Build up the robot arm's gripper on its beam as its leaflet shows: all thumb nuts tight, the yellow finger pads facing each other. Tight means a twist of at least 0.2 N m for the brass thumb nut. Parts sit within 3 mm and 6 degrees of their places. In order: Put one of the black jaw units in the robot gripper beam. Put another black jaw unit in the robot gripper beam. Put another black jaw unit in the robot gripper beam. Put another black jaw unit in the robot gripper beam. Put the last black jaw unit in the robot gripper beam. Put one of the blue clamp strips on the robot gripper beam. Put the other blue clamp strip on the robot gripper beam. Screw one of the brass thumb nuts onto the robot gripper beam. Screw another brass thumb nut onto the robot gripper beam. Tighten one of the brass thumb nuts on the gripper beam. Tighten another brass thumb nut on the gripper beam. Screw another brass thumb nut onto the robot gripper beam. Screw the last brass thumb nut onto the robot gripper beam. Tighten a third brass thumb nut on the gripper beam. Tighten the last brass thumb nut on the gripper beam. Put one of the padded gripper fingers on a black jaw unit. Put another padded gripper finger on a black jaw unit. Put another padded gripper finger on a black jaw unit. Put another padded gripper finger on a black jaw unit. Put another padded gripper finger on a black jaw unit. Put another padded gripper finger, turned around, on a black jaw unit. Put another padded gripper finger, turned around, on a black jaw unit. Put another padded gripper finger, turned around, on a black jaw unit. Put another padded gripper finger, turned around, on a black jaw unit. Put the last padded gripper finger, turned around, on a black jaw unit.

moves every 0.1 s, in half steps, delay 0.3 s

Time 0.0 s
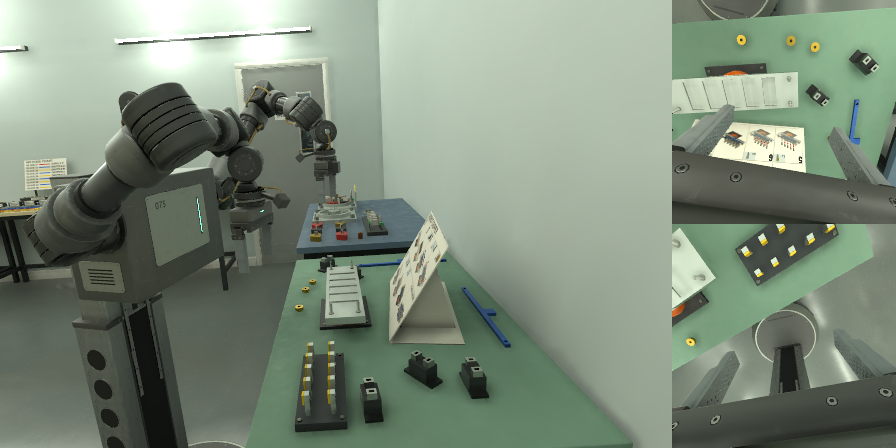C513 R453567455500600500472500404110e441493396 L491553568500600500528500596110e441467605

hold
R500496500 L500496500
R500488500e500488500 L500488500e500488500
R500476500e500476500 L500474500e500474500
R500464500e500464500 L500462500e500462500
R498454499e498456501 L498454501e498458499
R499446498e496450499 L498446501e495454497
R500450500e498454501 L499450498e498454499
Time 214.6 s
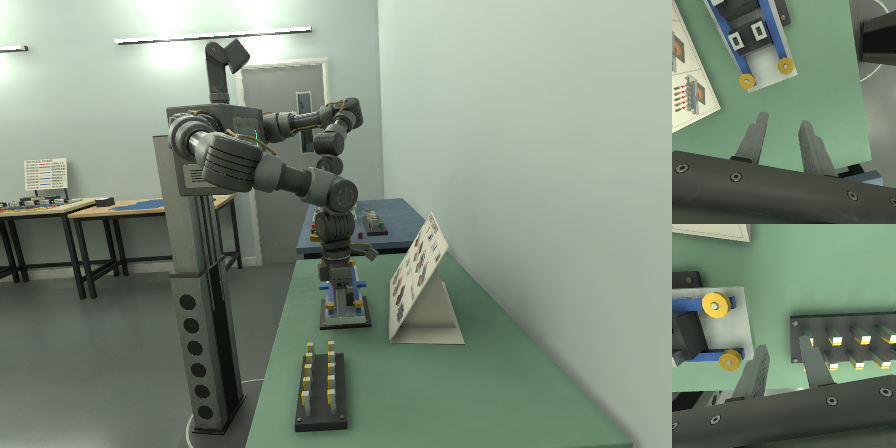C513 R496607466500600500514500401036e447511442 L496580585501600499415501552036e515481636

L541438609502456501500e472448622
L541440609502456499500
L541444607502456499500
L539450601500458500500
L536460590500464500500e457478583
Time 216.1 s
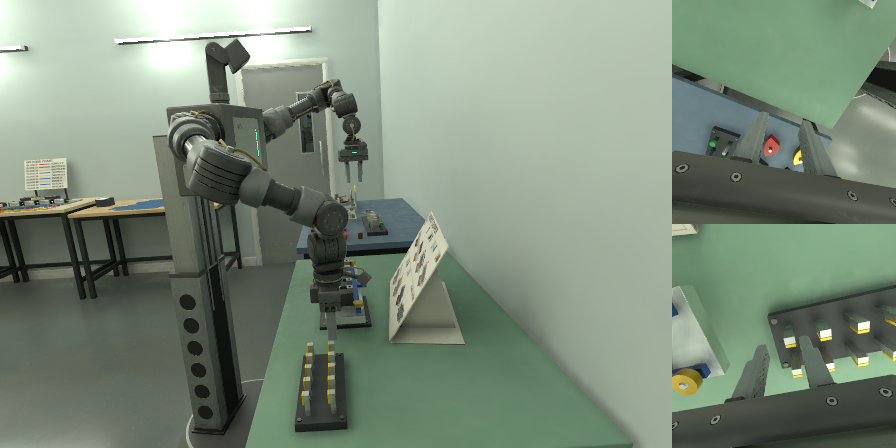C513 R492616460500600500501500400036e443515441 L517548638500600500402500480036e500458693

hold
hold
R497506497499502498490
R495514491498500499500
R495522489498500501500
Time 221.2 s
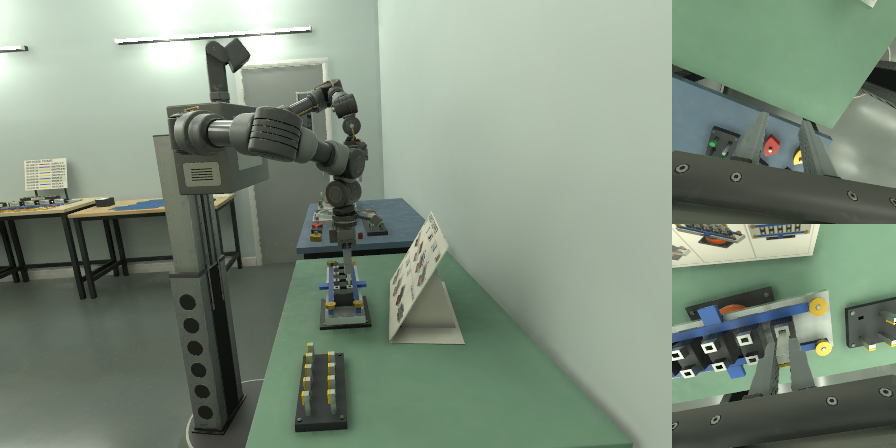C513 R504592500500600500500500400013e469498458 L517549638500600500402500480036e500457693

R501502502502500499500
R501504504
R501508502
R500510500
R500510500
R501510502
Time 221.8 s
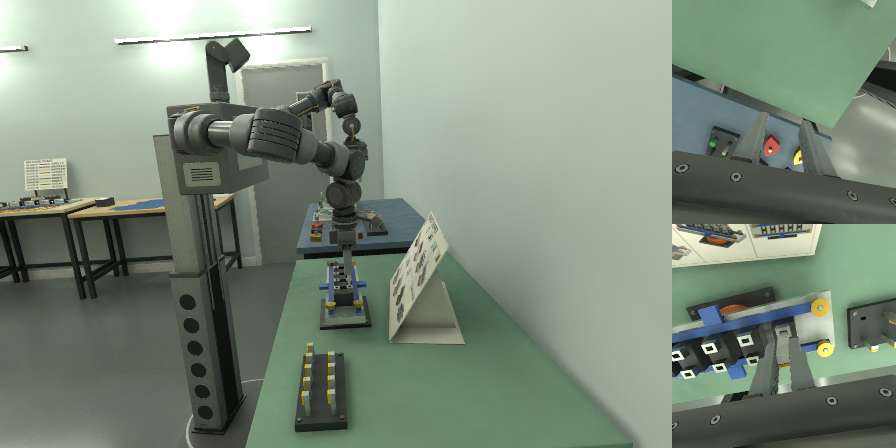C513 R504593501500600500501500400013e469499458 L517549638500600500402500480036e500457693

R501510502
R500510500
R500510500
R498510501
hold
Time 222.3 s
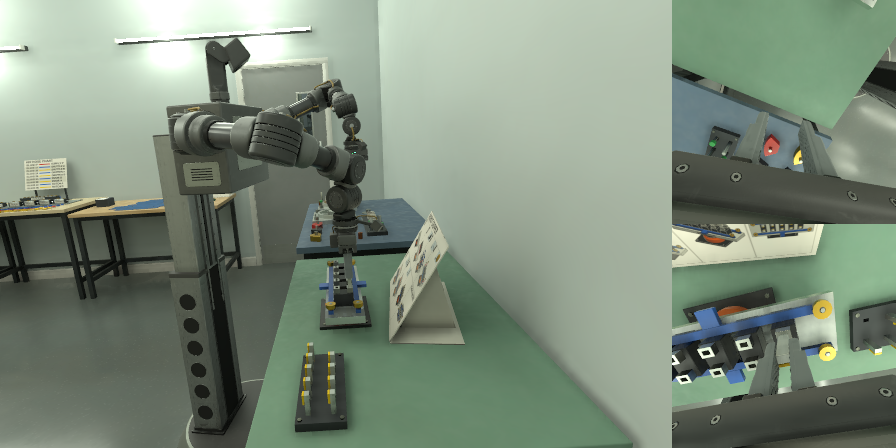C513 R504596501500600500501500400013e469501458 L517549638500600500402500480036e500457693

R500502500
hold
hold
R500502500500500500515
R500502500500500500513
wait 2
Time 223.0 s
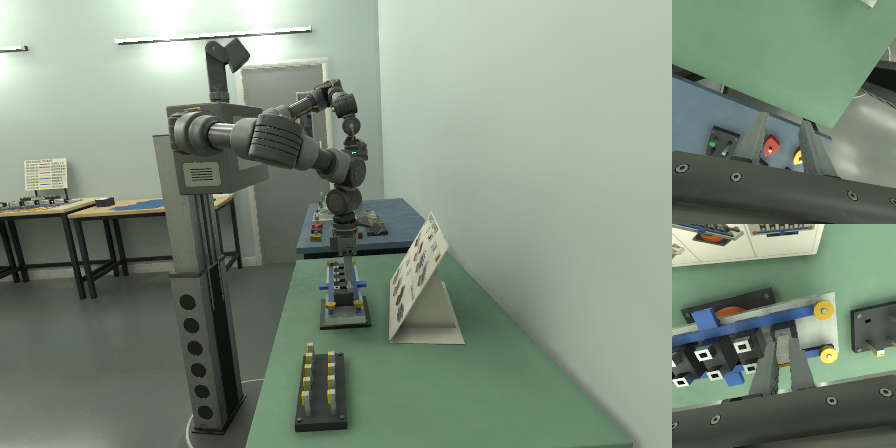C513 R504597501500600500500500400013e470502458 L517549638500600500402500480036e500457693

R500488500
R500470500
R498442494
R496418487e487432485 Le498500501
R492418465e474424474
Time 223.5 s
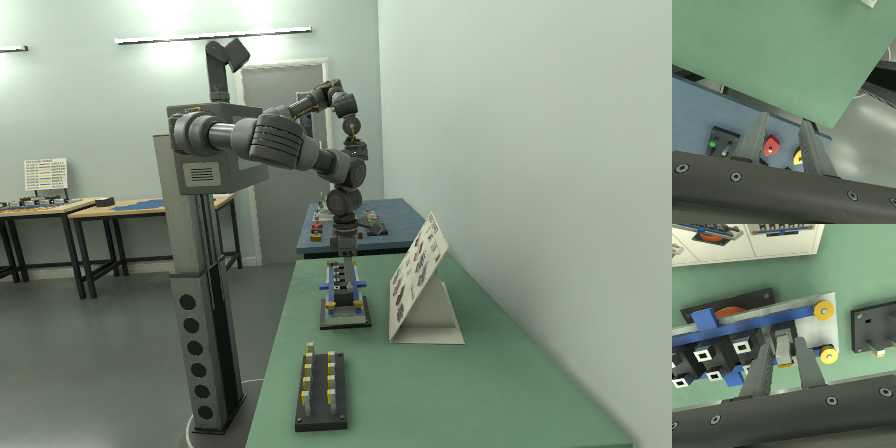C513 R504597501500600500501500400026e470502458 L517549638500600500402500480036e500457693

R483440438e456442462
R476478409
R472516387
R472550377
R473568381
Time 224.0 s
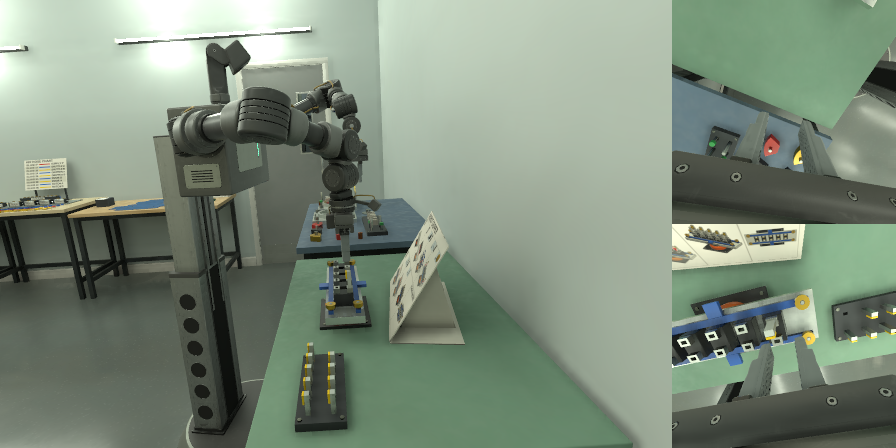C513 R502580494501600500501500400026e464488453 L517549638500600500402500480036e500458693

R474582393
R474592401
R477600413
R480612422
R489608445
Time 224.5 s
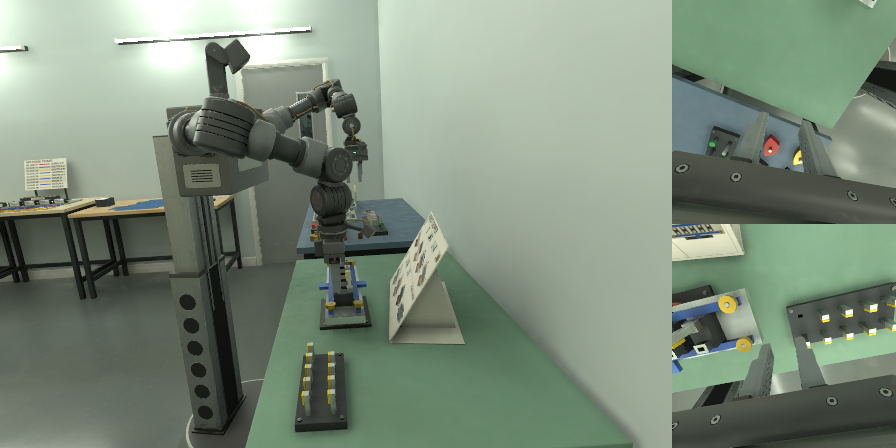C513 R495592464500600501501501400026e447495441 L517549638500600500402500480036e500458693

R494596471e517550516
R500572492
R501548504
R501528504
R501512504
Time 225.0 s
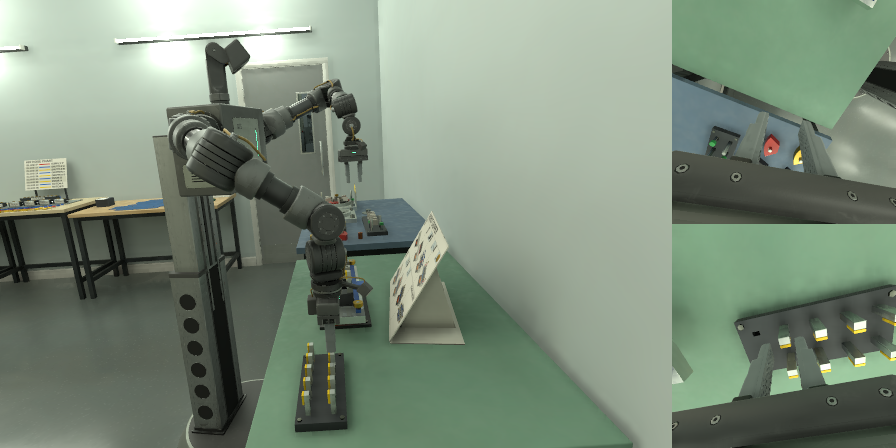C513 R491619447500600500500500400026e445509441 L517549638500600500402500480036e500457693

hold
hold
hold
R500498500500500500474
hold
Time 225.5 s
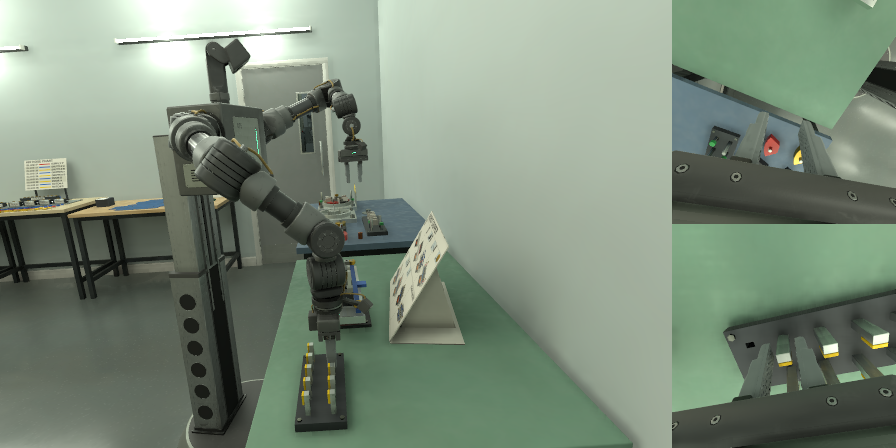C513 R491626447500600500501500400026e447513443 L517549638500600500402500480036e500457693

R500500500
hold
hold
hold
R500490500
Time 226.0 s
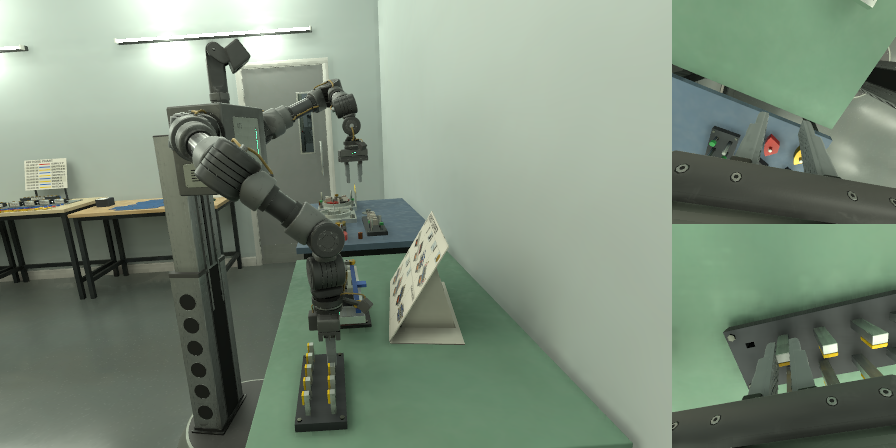C513 R491626447500600500501500400013e447513443 L517549638500600500402500480036e500457693

R500472500
R493444512
R481418536
R472408564
R469412590e489454489
R475422609e511460501
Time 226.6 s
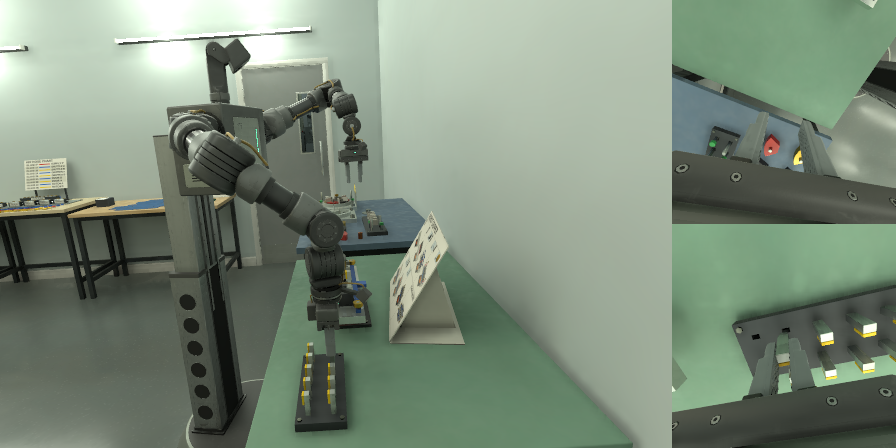C513 R490618449500600500500500400013e445510441 L517549638500600500402500480036e500457693

R486430620
R500440625
R513448627
R531456626e599478564
R548462626
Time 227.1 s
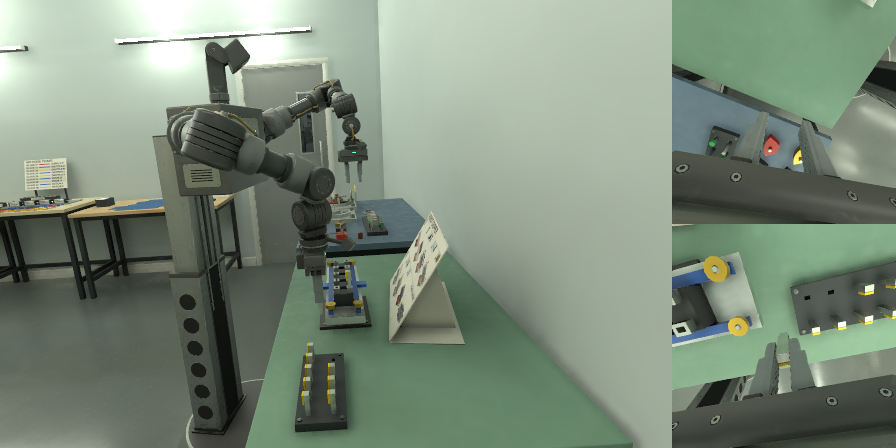C513 R485597475501600500500500400013e443499439 L517549638500600500402500480036e500457693

R562474618
R572488607
R564502580
R542514546
R519520517
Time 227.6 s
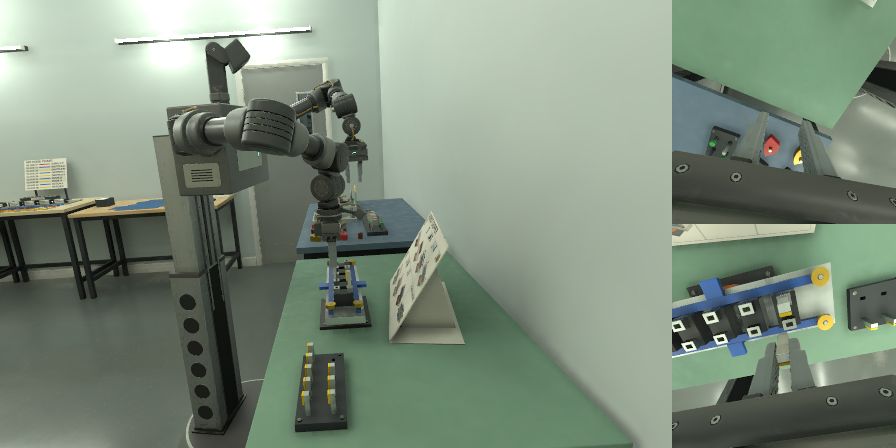C513 R496587506500600500501500400013e467494455 L517549638500600500402500480036e500457693

R505518503
R500514500
R500510500
R500506500
R500502500
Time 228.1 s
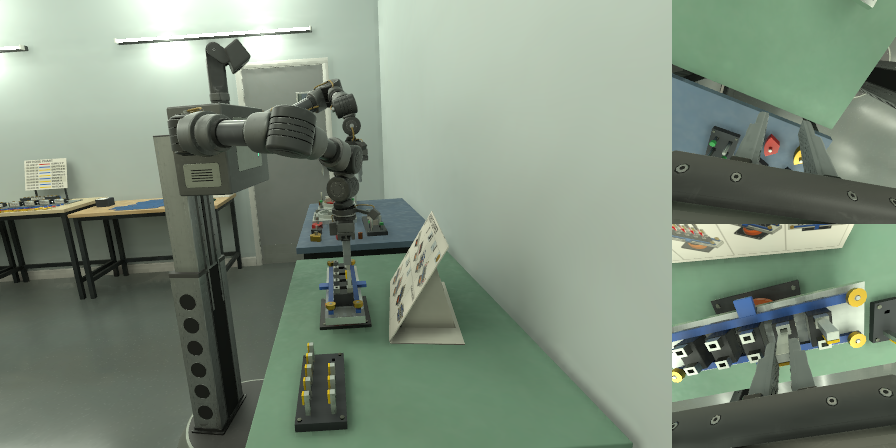C513 R504591515500600500501500400013e477497467 L517549638500600500402500480036e500457693

hold
hold
hold
hold
R500502500
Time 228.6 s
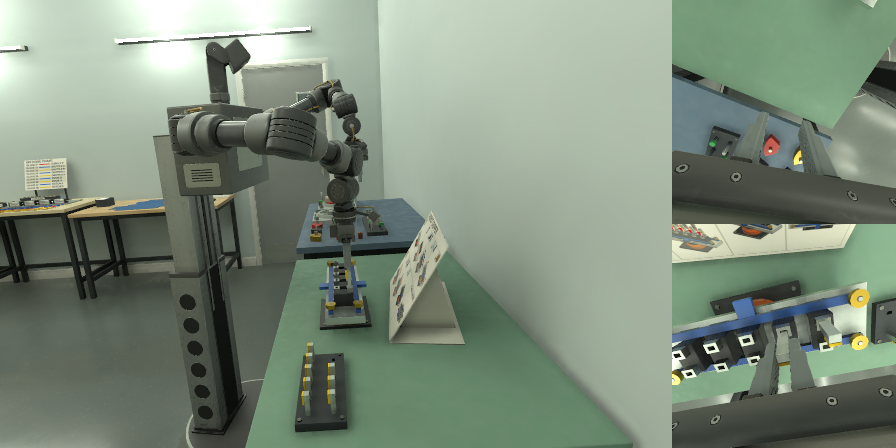C513 R504592515500600500501500400013e477498467 L517549638500600500402500480036e500457693

R500504500498500501500
R500508500
R500510500e504502505
R500510500e504502505
R500510500e500500500
R500510500
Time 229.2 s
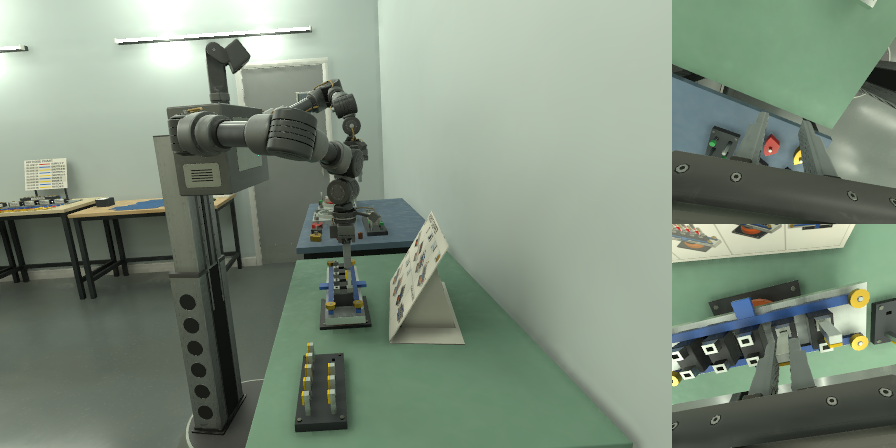C513 R504593515500600500501500400013e477499467 L517549638500600500402500480036e500457693

R500510500
R500510500
R500512500
R500508500
hold
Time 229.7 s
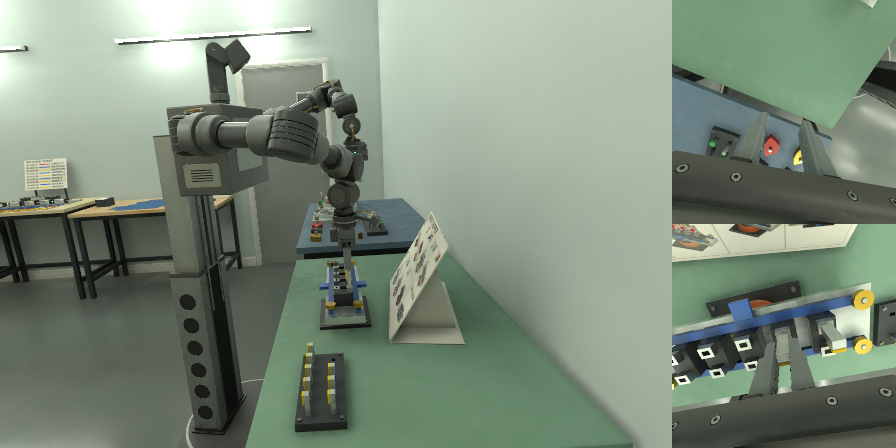C513 R504596515500600500501500400013e478500468 L517549638500600500402500480036e500457693

hold
hold
R502500499
hold
hold
hold
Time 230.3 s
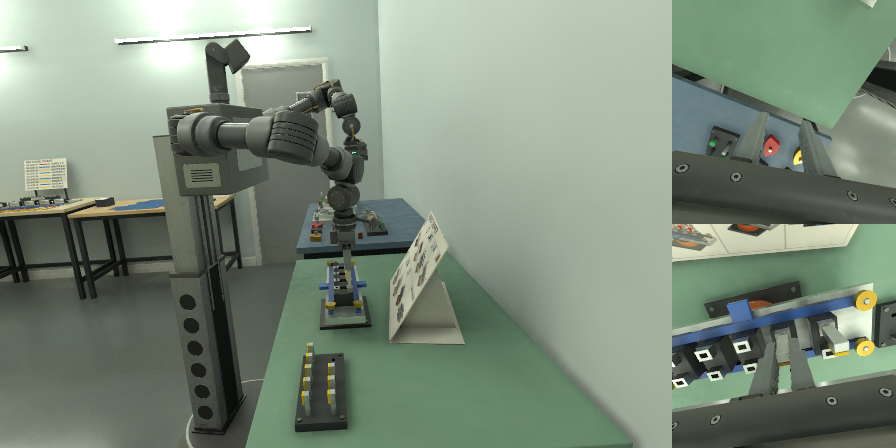C513 R504597515500600500501500400013e478501468 L517549638500600500402500480036e500458693

R500500500500500500500
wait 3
R500500500500500500515
R500500500500500500513
hold
hold
R500496500
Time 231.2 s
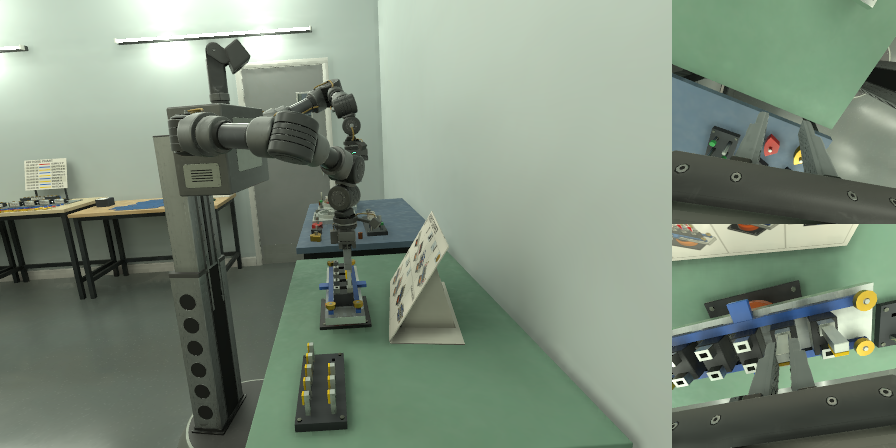C513 R504597515499600500501500400014e478501468 L517549638500600500402500480036e500457693

R498482501
R498458499499498498500
R498422492500490500500
R497398482500478500500e484406482
R493400460500456500500e472404475
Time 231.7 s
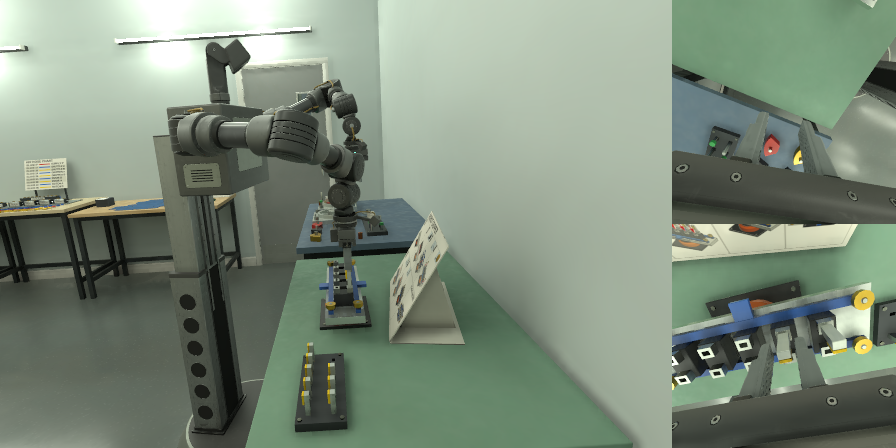C513 R504595515500600500501500400026e478500468 L517549638500600500402500480036e500458693

R489420439500432500500e455424459
R487452423501414502500
R486480415501406502500
R486502413501402502500
R488514414500402500500e451500458
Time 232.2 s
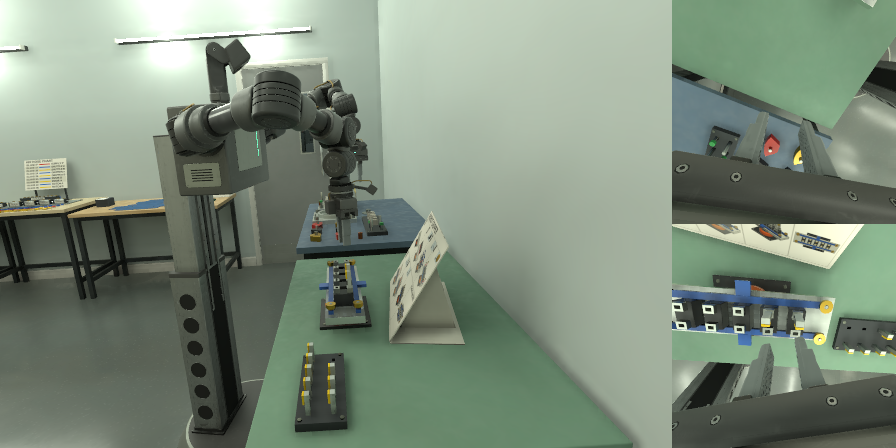C513 R502572506501600500538500408026e471481461 L517549638500600500402500480036e500457693

R486524415500400500500
R487530416499400498500
R486538415499402498500
R486546415498402501500
R486552415498400501500
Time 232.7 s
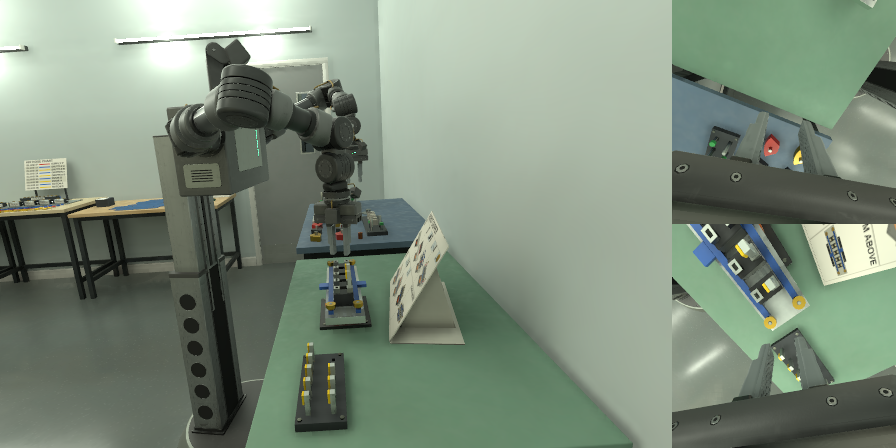C513 R499575483500600501596500471026e458479449 L517549638500600500402500480036e500458693

R486558415500400500500e463538473
R486562415499402498500e461548473
R486570415499402498500e472546481
R486578415500400500500e480550489 Le499500498
R487586416500402500500e489552497
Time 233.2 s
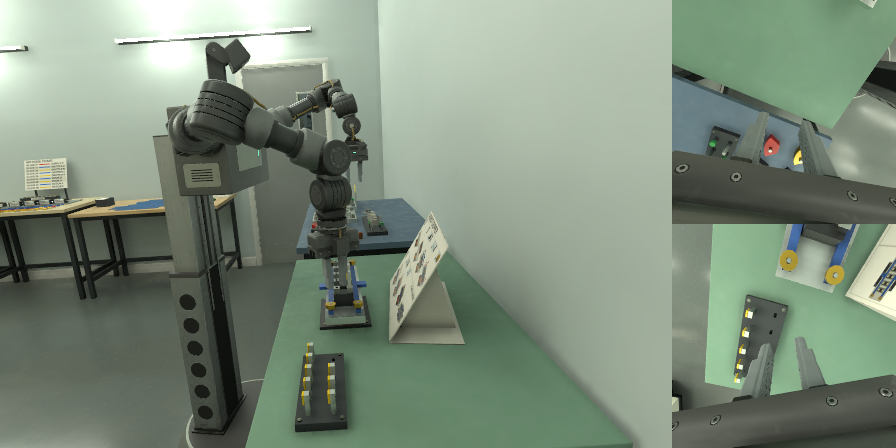C513 R495588461500600500583500556026e448486441 L517549638500600500402500480036e500457693

R487598425499410498500e498562501
R491600438499426498500
R495592462499454498500
R498576484499478498500
R502556499
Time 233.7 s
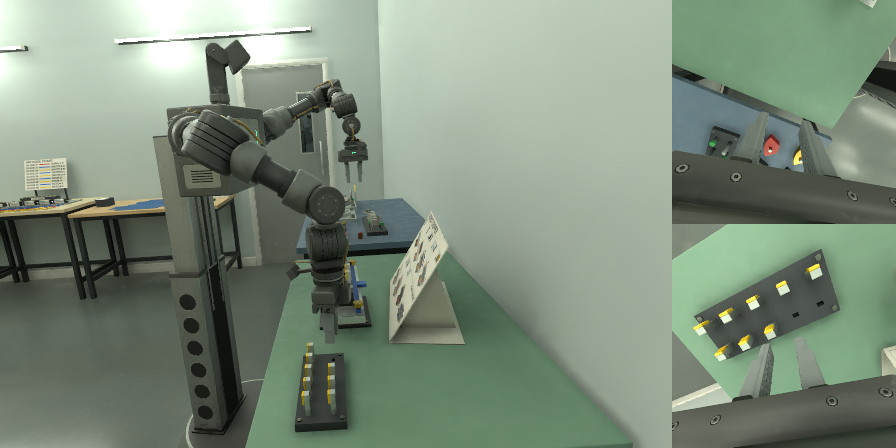C513 R492610439499600500514500599026e444500439 L517549638500600500402500480036e500458693

R501536502
R501518504
hold
hold
R500500500500500500474
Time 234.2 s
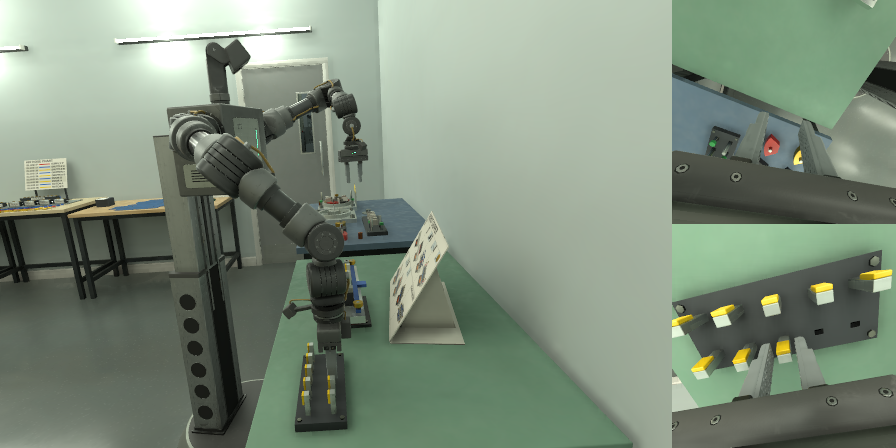C513 R491626436500600500499500600026e448512443 L517549638500600500402500480036e500457693

hold
hold
hold
hold
R500488500
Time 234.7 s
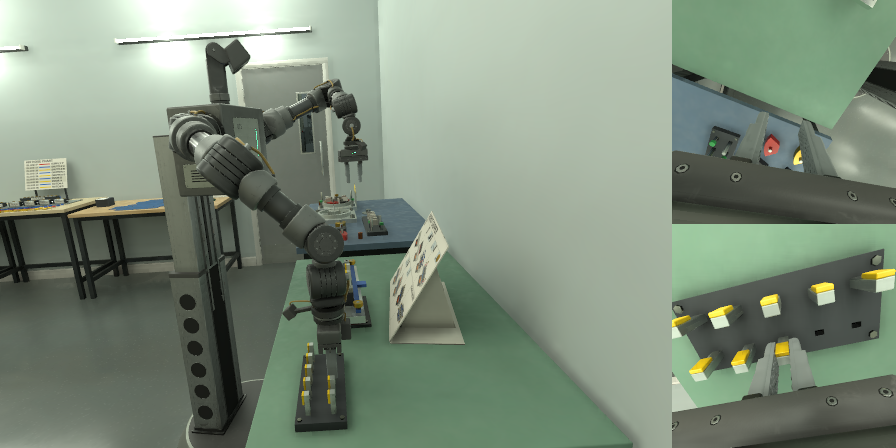C513 R491626436500600500499500600014e448512443 L517549638500600500402500480036e500457693

R501472502
R496450514
R487432535
R479428566
R474432592
R477440610
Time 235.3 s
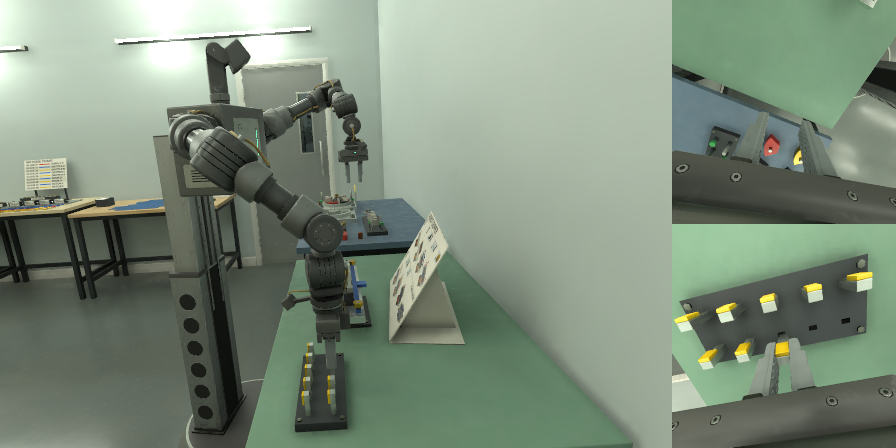C513 R491619438500600500499500600013e446508441 L517549638500600500402500480036e500457693

R481448618
R487454622
R490458627
R495462628
R499468629
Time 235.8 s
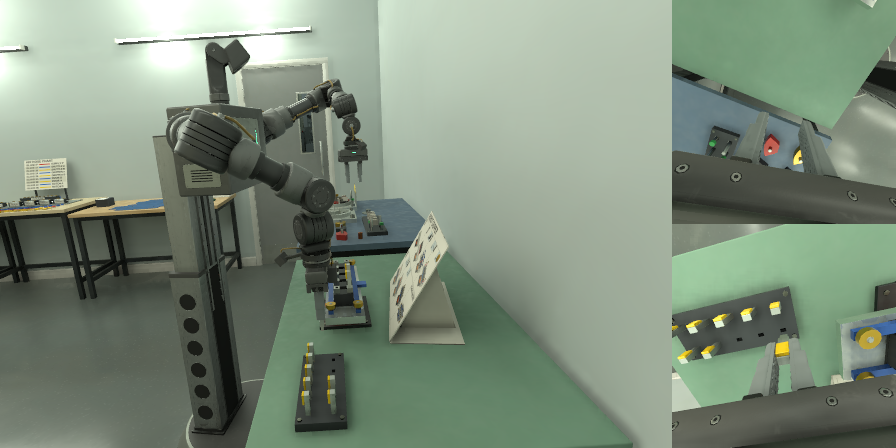C513 R485603463501600500499500600013e441499438 L517549638500600500402500480036e500457693

R505470629e590486560
R510472630e598480574
R515474627
R521476627
R525480626
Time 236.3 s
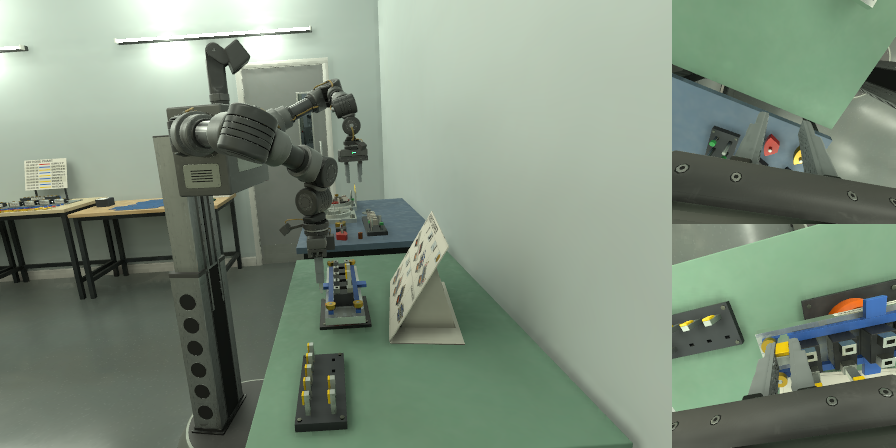C513 R485594497500600500499500600013e458497447 L517549638500600500402500480036e500457693

R531482626500500500500
R538484627e572492617
R543488623e562488618
R547494616
R549502607
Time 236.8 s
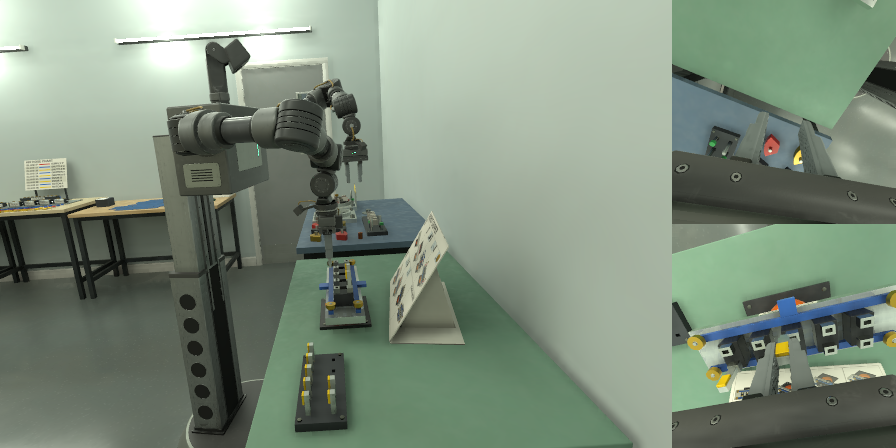C513 R492588530500600500499500600013e481494472 L517549638500600500402500480036e500457693

R539512580
R525516545
R511518518
R503516503
R499512498
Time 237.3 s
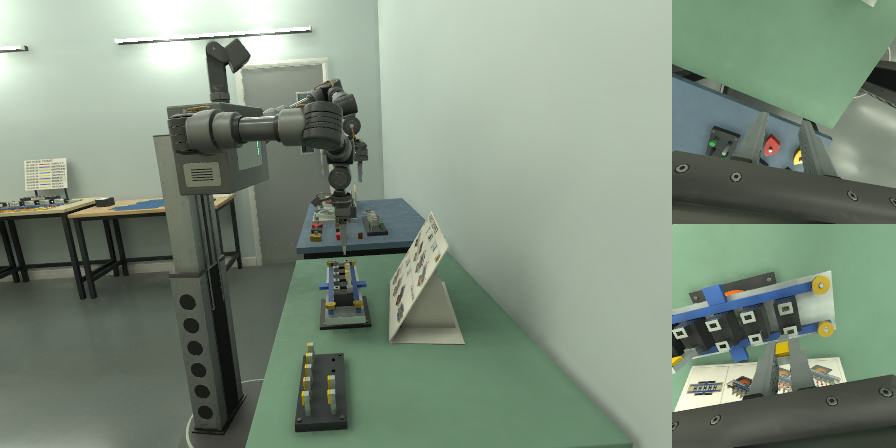C513 R503589556499600500499500600013e493494500 L517549638500600500402500480036e500457692

R499510498
hold
hold
hold
hold
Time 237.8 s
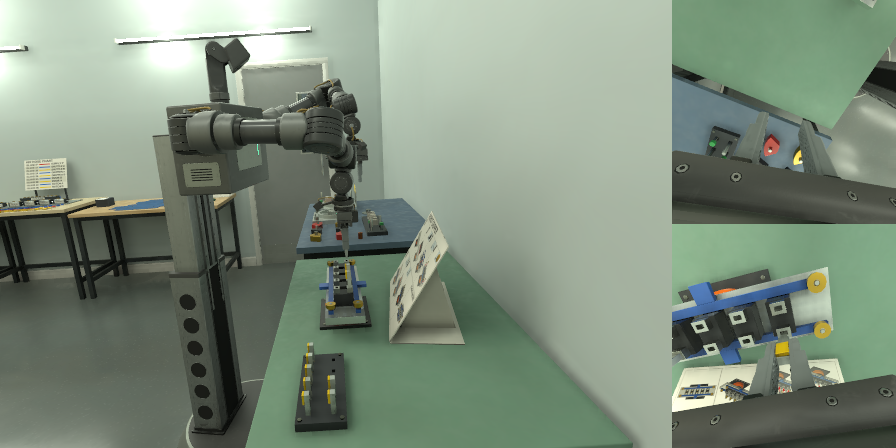C513 R504592557500600500499500600013e493497503 L517549638500600500402500480036e500457693

R500500500
R500504500
R498506501
R498508501
R498510501
R498512499
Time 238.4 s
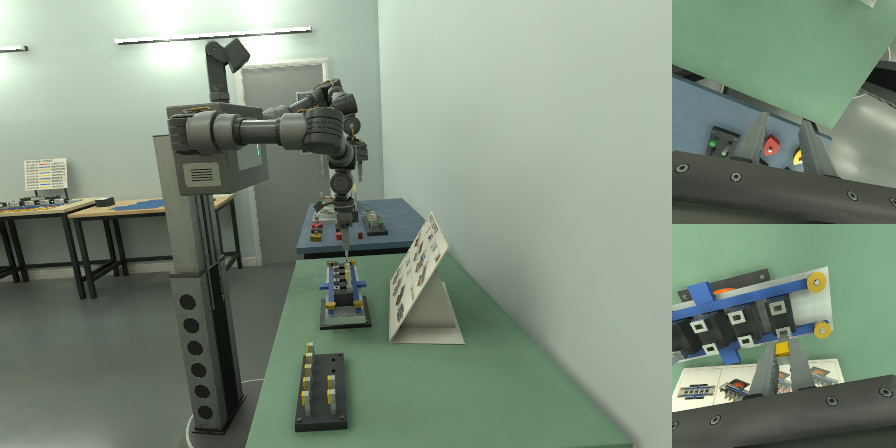C513 R504593557500600500499500600013e493498503 L517549638500600500402500480036e500457693

R499510498
R500510500
R500510500
R500510500
R500508500
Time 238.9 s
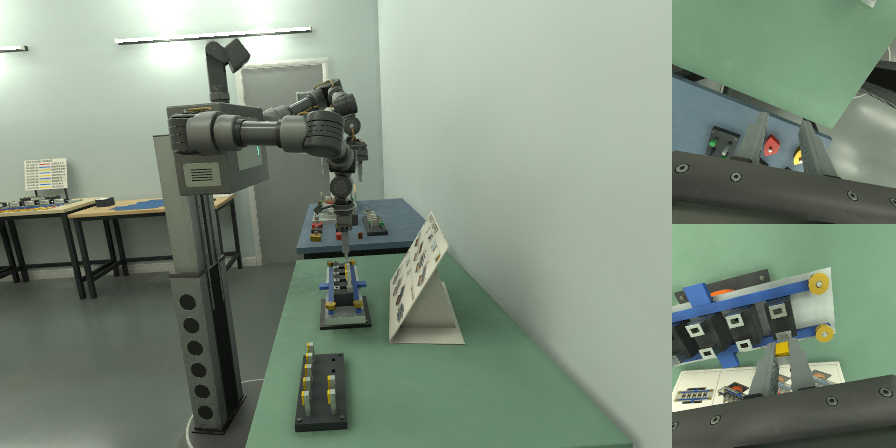C513 R504595557500600500499500600013e493500503 L517549638500600500402500480036e500457693

R500506500
hold
hold
hold
R500500500
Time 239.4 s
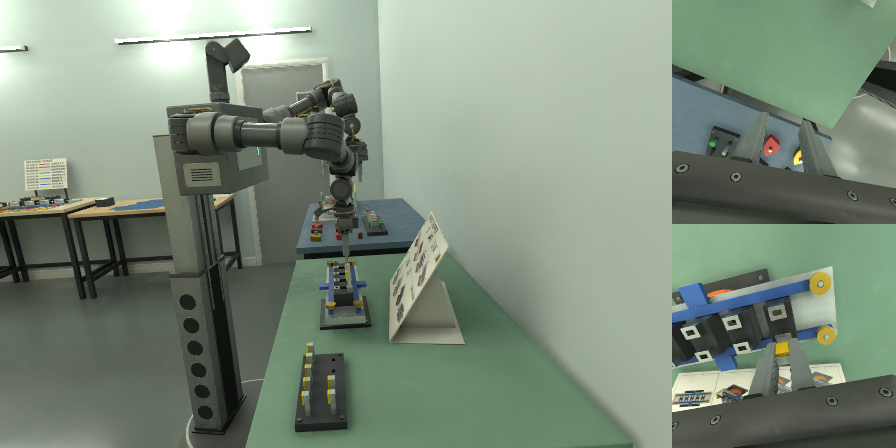C513 R504597557500600500499500600013e493501504 L517549638500600500402500480036e500457693

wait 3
R500500500500500500514
R500500500500500500513
hold
hold
R500498500
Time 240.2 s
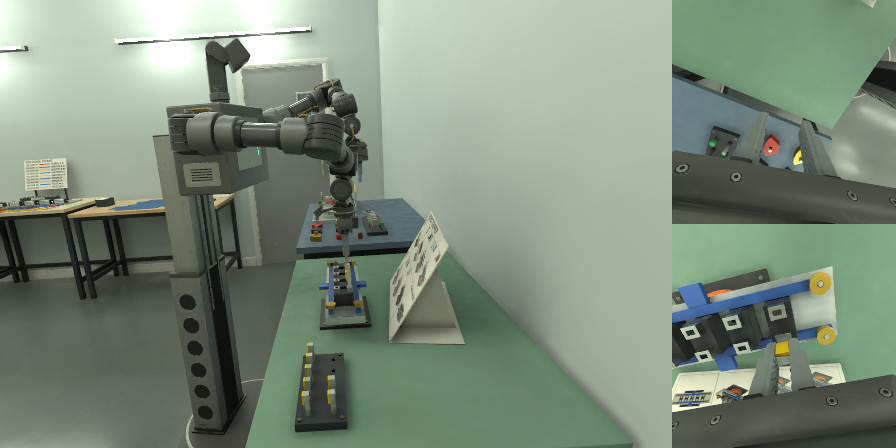C513 R504597557500600500499500600015e493501504 L517549638500600500402500480036e500457693

R500484500
R499462498
R497428490e499430490 Le500500500
R495402476e493400477
R495402445
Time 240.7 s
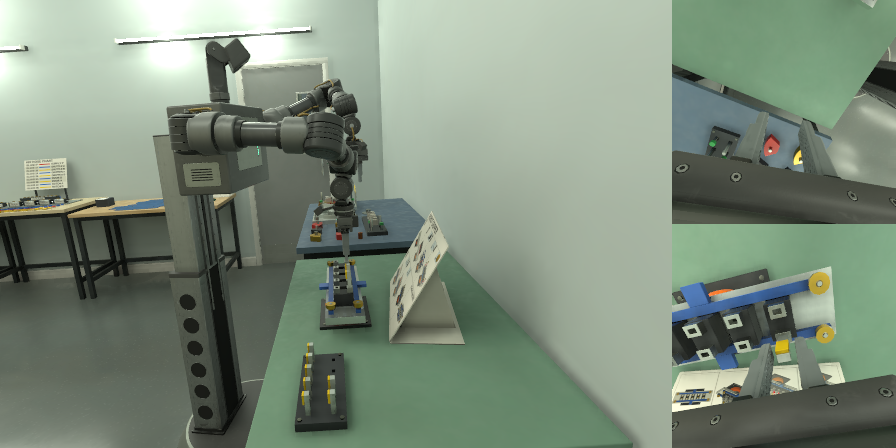C513 R504595557500600500499500600026e493501503 L517549638500600500402500480036e500457693

R492418411
R488446383
R487470366
R488492360
R486508363e430498393
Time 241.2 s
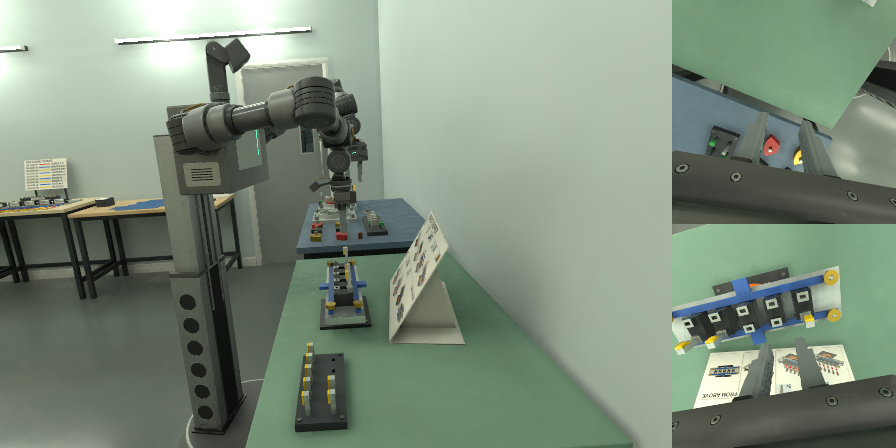C513 R502573544501600500499500600026e490481492 L517549638500600500402500480036e500457693

R487520365
R487526365
R487532366
R487538366
R488544368
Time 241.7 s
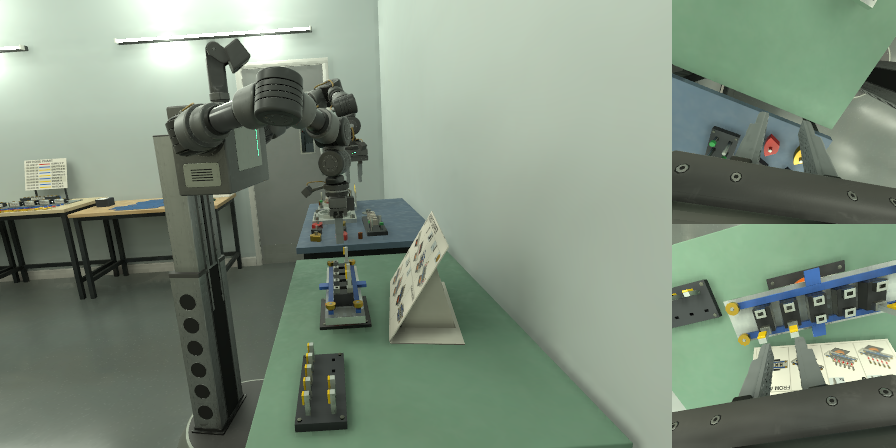C513 R499574508500600500499500600026e472479463 L517549638500600500402500480036e500457693

R488548368
R487550373
R488554375
R488560375
R490564376
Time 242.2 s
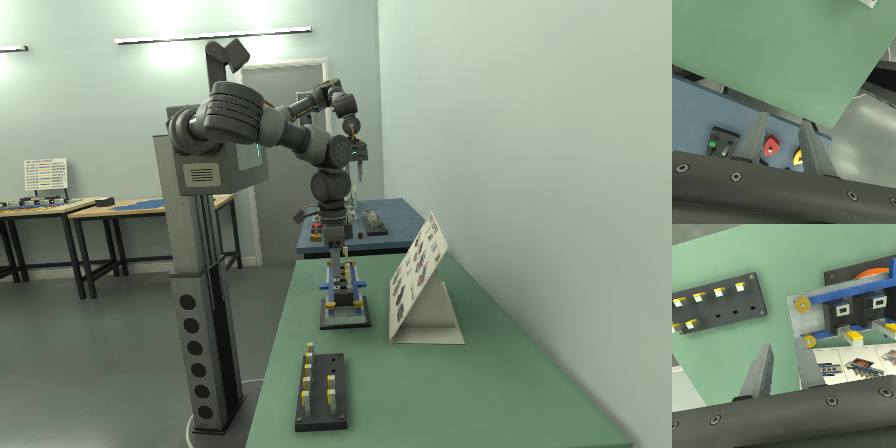C513 R496585473500600501499499600026e453487444 L517549638500600500402500480036e500457693

R491570380e485534492
R491574386e500534500
R491582394e508550506
R493588410
R498586442
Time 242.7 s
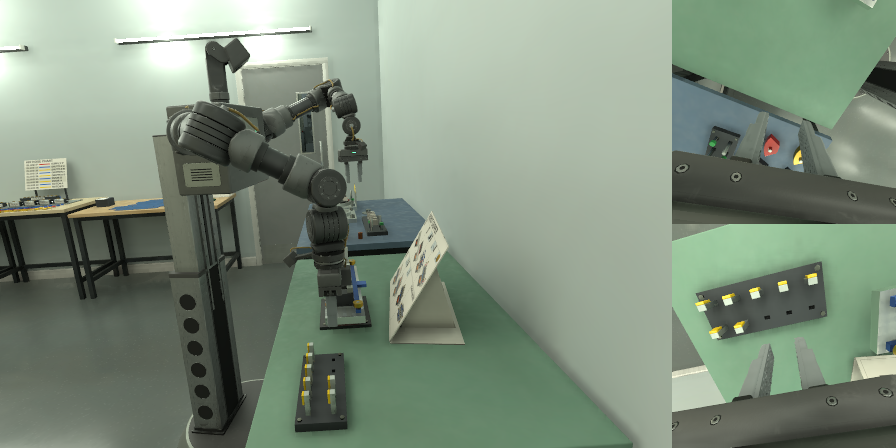C513 R493601441499600500499500600026e443496438 L517549638500600500402500480036e500457693

R501574475
R503558497
R503540503
R501520504
hold
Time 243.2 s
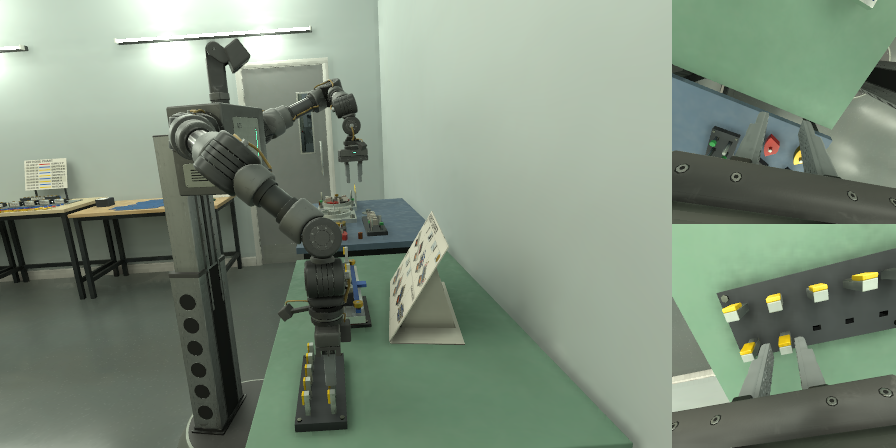C513 R491622424499600500499500600026e447510442 L517549638500600500402500480036e500457693

hold
hold
R502500501500500500474
hold
hold
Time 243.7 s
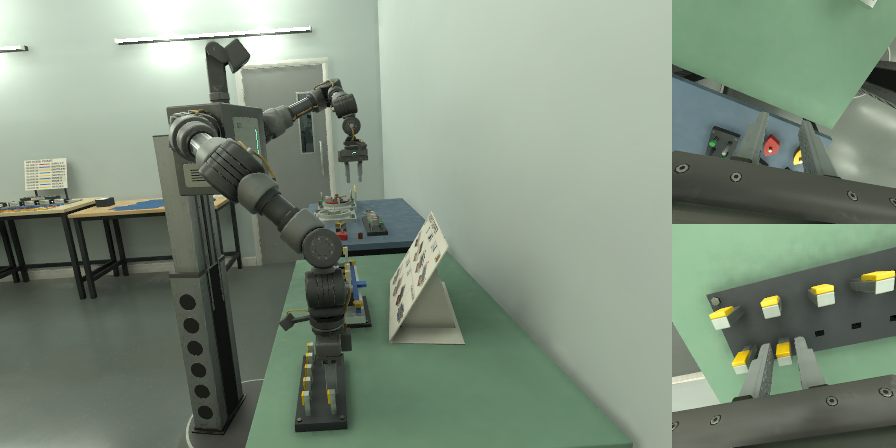C513 R491626425500600500499500600026e449514444 L517549638500600500402500480036e500457693

hold
R498498501
R498482501
R499462502
R491440526
R482424553
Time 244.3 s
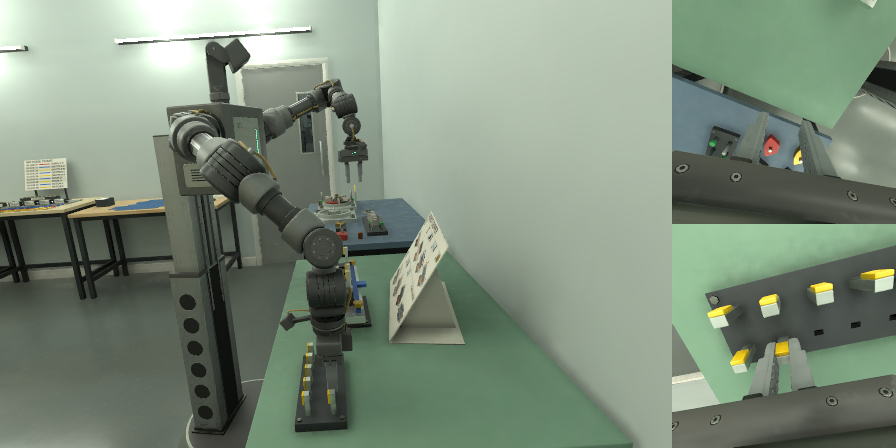C513 R491626425500600500499500600013e449514444 L517549638500600500402500480036e500457693

R474422586
R473430611
R475440625
R483448632e509474502
R489456636e530476512
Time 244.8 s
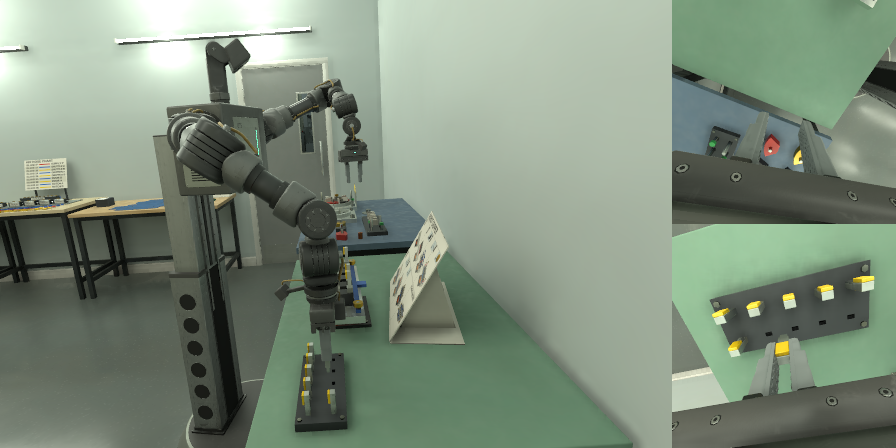C513 R488611435501600499499501600013e440502437 L517549638500600500402500480036e500457693

R495460638
R500462639
R506466638
R512470638
R518474638e604488575
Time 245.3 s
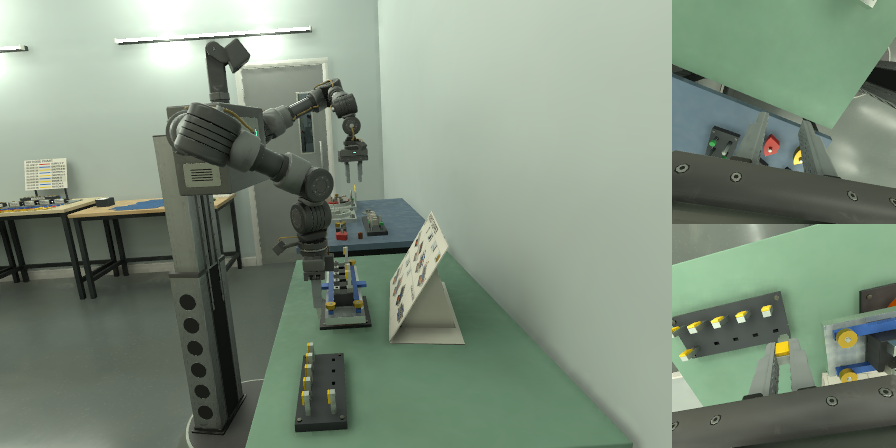C513 R484598468501600500499500600013e442496438 L517549638500600500402500480036e500457693

R526476638
R532478636
R540482636
R545486631
R549494623e571500613
